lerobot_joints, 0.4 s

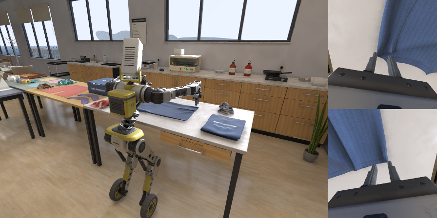R joints 91 31 -97 43 -87 76 -78, 639 -315 885, 18 0 -98, 98 1 18, 30. L joints 90 31 -94 44 -89 77 -77, 638 317 885, 18 0 -98, -98 0 -18, 30. Torso joints 350. Base. Camera -881 -804 1448, 81 46 -37, 50 -87 1
{"right_j1.pos": 91.0, "right_j2.pos": 30.6, "right_j3.pos": -96.6, "right_j4.pos": 43.1, "right_j5.pos": -87.1, "right_j6.pos": 76.4, "right_j7.pos": -77.7, "right_grip.pos": 27, "left_j1.pos": 90.2, "left_j2.pos": 31.1, "left_j3.pos": -94.3, "left_j4.pos": 43.7, "left_j5.pos": -89.3, "left_j6.pos": 77.2, "left_j7.pos": -77.1, "left_grip.pos": 27, "t1.pos": 350.3, "forward.pos": 0.0, "left.pos": 0.0, "turn_left.pos": 0.0}

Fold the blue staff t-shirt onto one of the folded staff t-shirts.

{"right_j1.pos": 95.1, "right_j2.pos": 34.5, "right_j3.pos": -96.5, "right_j4.pos": 50.9, "right_j5.pos": -87.1, "right_j6.pos": 80.7, "right_j7.pos": -74.0, "right_grip.pos": 34, "left_j1.pos": 94.1, "left_j2.pos": 33.9, "left_j3.pos": -93.9, "left_j4.pos": 50.7, "left_j5.pos": -88.9, "left_j6.pos": 81.9, "left_j7.pos": -73.1, "left_grip.pos": 33, "t1.pos": 350.5, "forward.pos": -0.1, "left.pos": 0.0, "turn_left.pos": 0.0}
